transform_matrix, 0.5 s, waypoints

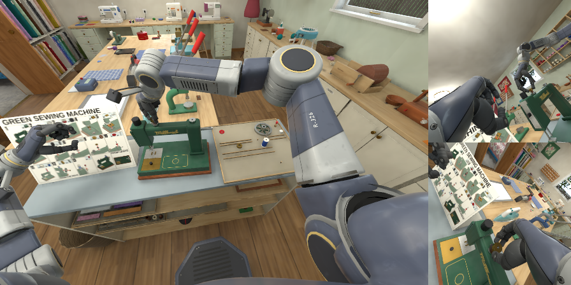R 567 131 270, 0 0 -100, 84 54 0, 17, tips 15 29 124, 24 60 125, 5 61 125, -10 43 56, -22 42 51. L 515 364 273, 46 -79 -41, -23 34 -91, 12, tips 17 -28 106, 17 -66 108, 6 -43 74, -10 -40 66, -21 -39 59. Base. Head -11 50. Camera 110 -13 624, 63 -13 -77, -20 -98 0
right matrix: -0.542 0.840 0.004 0.567 0.840 0.542 0.002 0.131 -0.001 0.005 -1.000 0.270; gripper: 0.017; thumb: 0.015 0.029 0.124; index: 0.024 0.060 0.125; middle: 0.005 0.061 0.125; ring: -0.010 0.043 0.056; little: -0.022 0.042 0.051
left matrix: -0.858 -0.226 0.461 0.515 -0.513 0.340 -0.788 0.364 0.021 -0.913 -0.408 0.273; gripper: 0.012; thumb: 0.017 -0.028 0.106; index: 0.017 -0.066 0.108; middle: 0.006 -0.043 0.074; ring: -0.010 -0.040 0.066; little: -0.021 -0.039 0.059
base: 0.000 0.000 0.000
head: -0.200 0.869

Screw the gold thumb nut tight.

right matrix: -0.324 0.946 0.001 0.567 0.946 0.324 0.001 0.131 0.001 0.001 -1.000 0.270; gripper: 0.002; thumb: 0.018 0.055 0.114; index: 0.021 0.048 0.121; middle: 0.005 0.048 0.119; ring: -0.011 0.043 0.055; little: -0.022 0.041 0.051
left matrix: -0.858 -0.226 0.461 0.515 -0.513 0.341 -0.788 0.364 0.021 -0.912 -0.409 0.273; middle: 0.006 -0.044 0.073
